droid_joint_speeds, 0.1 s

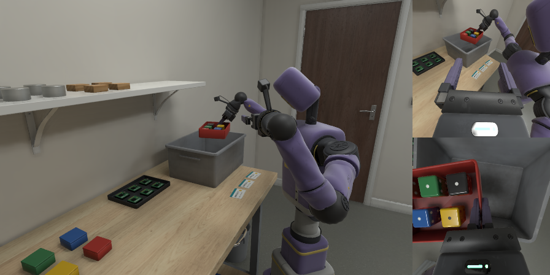R joints 109 117 -67 110 -97 91 19, 221 -484 261, 54 -29 -79, -49 -87 -1, 4. L joints 72 42 -17 101 -42 78 -24, 296 81 412, -16 -98 -7, -99 16 4, 68. Torso joints 401. Camera 638 738 561, -26 -92 -28, -96 27 -1

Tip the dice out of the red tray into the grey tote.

[0.12, 0.00, 0.06, -0.93, -0.16, 0.10, -0.87, 1.00, -0.01, 0.00, 0.00, 0.00, 0.00, 0.00, -0.01, 0.00, 0.003]
